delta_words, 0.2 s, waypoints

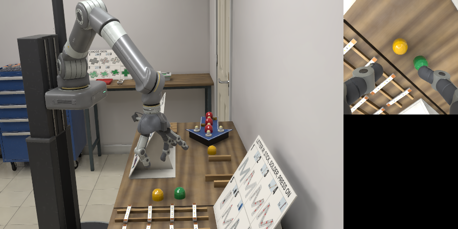R -76 541 1308, 2 100 3, 72 -3 69, 52, tips 0 -39 175, 30 125 157, 0 37 178, -30 125 157. Base. Camera 700, -1 28 96, 100 3 0

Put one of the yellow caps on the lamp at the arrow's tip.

R right 1 down 44 away 2 tipaway 0 close 1t500500500i500500500m500500500r500500500 B500500500
